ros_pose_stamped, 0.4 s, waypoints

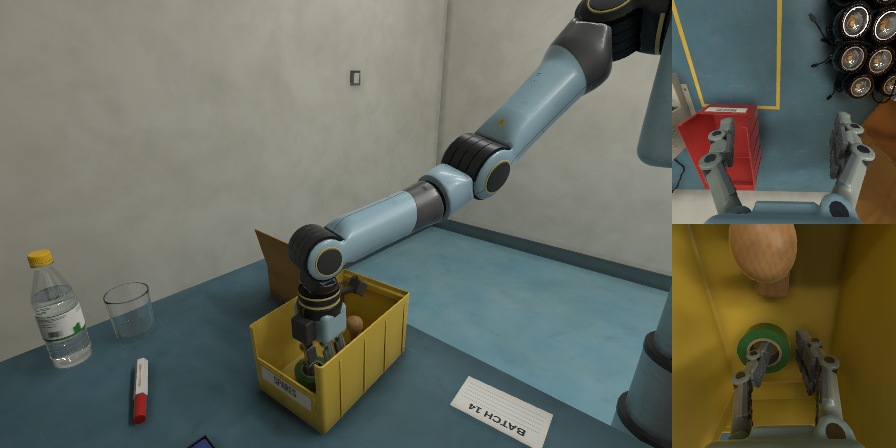R 562 -424 15, 0 0 -100, -11 99 0, 31. L 615 241 214, 0 0 -100, 0 100 0, 104. Camera 879 -57 473, -65 -67 -36, -71 70 -2
right_pose: {position: {x: 0.5622, y: -0.4241, z: 0.0155}, orientation: {x: 0.053, y: -0.999, z: 0.000, w: 0.001}}
right_gripper: {position: 0.0305}
left_pose: {position: {x: 0.6154, y: 0.2409, z: 0.2140}, orientation: {x: -0.001, y: -1.000, z: 0.000, w: 0.000}}
left_gripper: {position: 0.1040}

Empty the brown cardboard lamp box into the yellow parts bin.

right_pose: {position: {x: 0.5610, y: -0.4248, z: 0.1029}, orientation: {x: 0.054, y: -0.999, z: 0.000, w: -0.005}}
right_gripper: {position: 0.0304}
left_pose: {position: {x: 0.6152, y: 0.2409, z: 0.2141}, orientation: {x: -0.001, y: -1.000, z: 0.000, w: 0.000}}
